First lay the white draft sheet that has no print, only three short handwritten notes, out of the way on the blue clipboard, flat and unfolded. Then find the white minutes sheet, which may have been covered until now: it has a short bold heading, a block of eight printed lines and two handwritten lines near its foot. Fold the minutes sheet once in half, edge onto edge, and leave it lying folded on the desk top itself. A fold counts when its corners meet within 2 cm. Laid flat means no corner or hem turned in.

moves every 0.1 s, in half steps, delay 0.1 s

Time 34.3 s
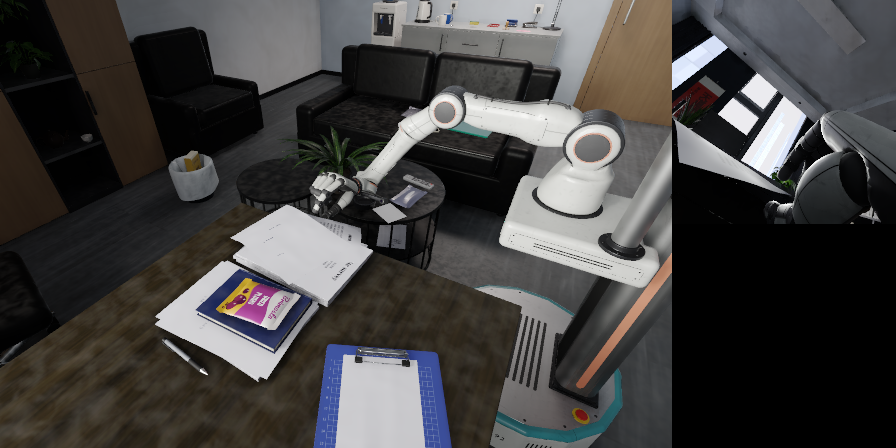C537 R484659475444536425477407472016t521540676i522594678m509562606r486557594l469556584e578586502

R455494522506504491500i500499500m499500500
R453494522506506491500
R457494519507506492500
R460496514507506492500i500499500
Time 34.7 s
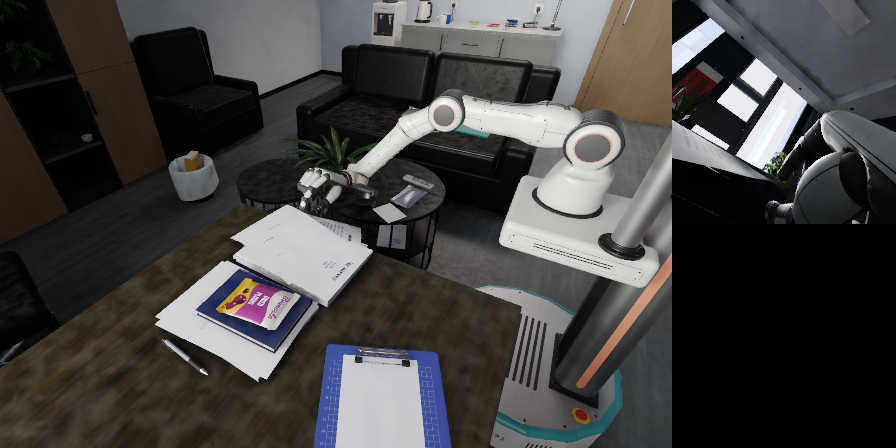C537 R474659480445543429470410469016t521540676i522593678m508562605r486557594l469556584e578588502

R466496505i501500500m499500500
R473496496
R477498488m499500500
R479498488m499500500
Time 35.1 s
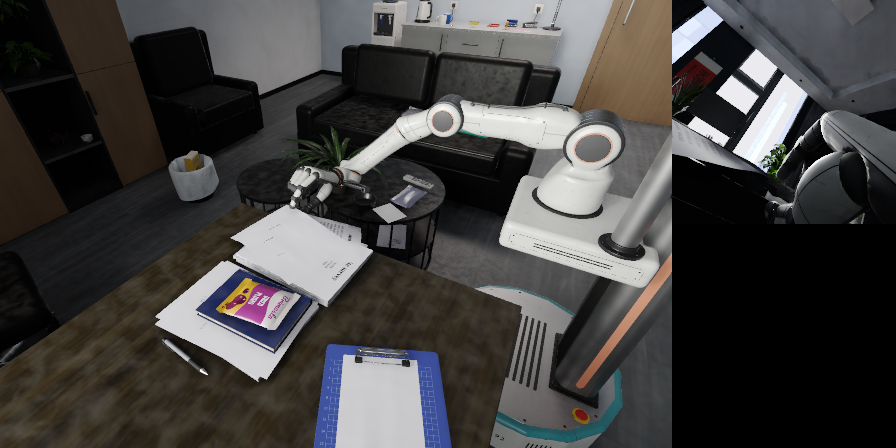C537 R466659481445546430466412467016t521540676i524593678m507562605r486557594l469556584e577592500

R486498493i501500500m498500500
hold
Ri501500500
Ri501500500
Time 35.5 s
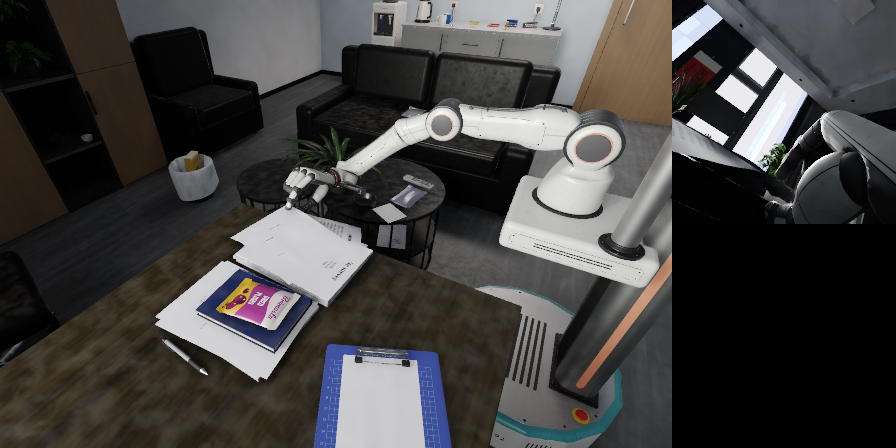C537 R464659480445546431466412467016t521540676i525592678m506562605r486557594l469556584e577594499

Rt500501500i500501500
R502494500t500504500i500497500
R502492500
R502490500t500504500m499500500
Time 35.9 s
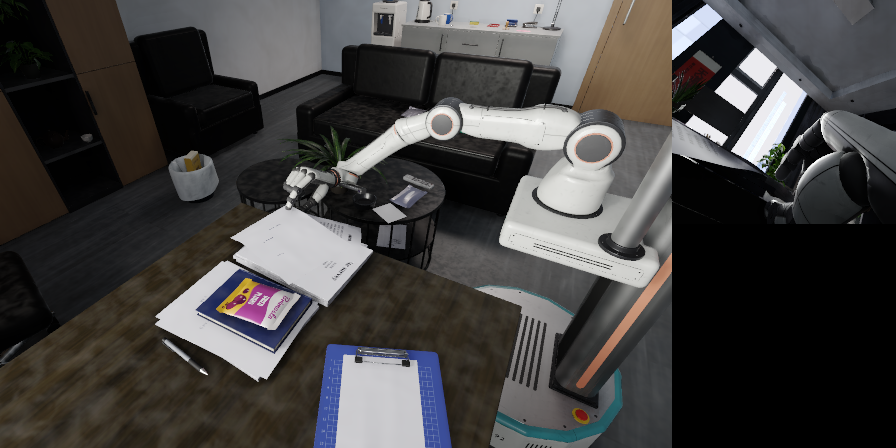C537 R464658480445546431467412468013t521542676i526591678m505561605r486557594l469556584e577594499

R502490500t500504500i500496500
R502490500i501497500
R502490500t500504500i501495499m499501500
R502488500t500504500i501495499
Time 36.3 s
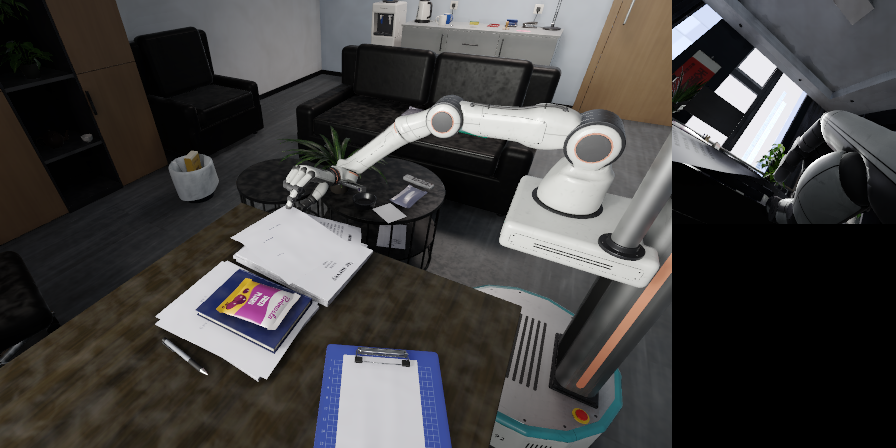C537 R464657480445546431466412468007t521546676i527588679m505561605r486557594l469556584e577592499

R502488502i501496500m499501501
R502490502t500504500m499500501
R502490500t500504500i499497500m500500501
Ri498496500m501500500
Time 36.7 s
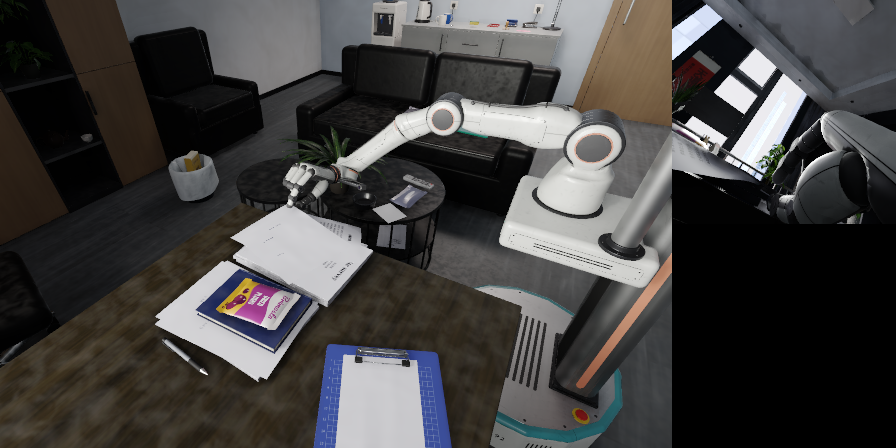C537 R464655480445546431466412467001t522551676i528584678m503562605r486557594l469556584e577590499

Rt500504500i498496500m502500500
Rt500504500i498496500m502500500
Ri498496500m502500500
Rt500504500i499495500
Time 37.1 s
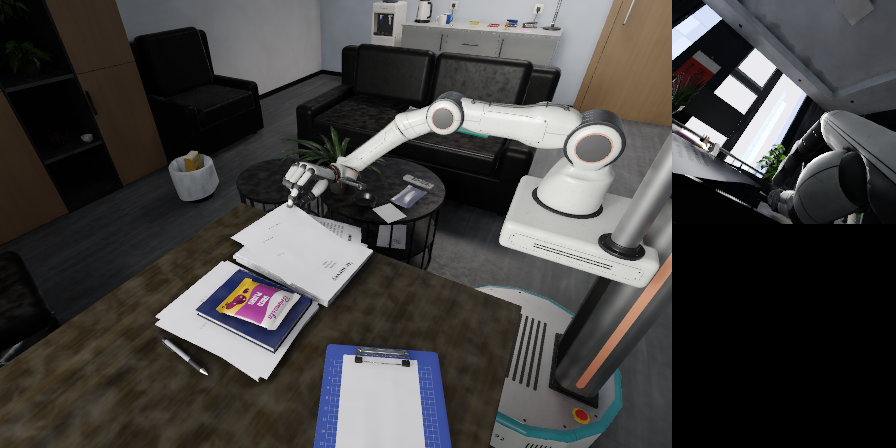C537 R463654480445546431466412467000t522556676i526579678m506562605r486557594l469556584e577589499

Rt499504500i499495500m501500500
Rt500504500i500494499m501500500
Rt500506500i500493499
Rt500507499m501500500
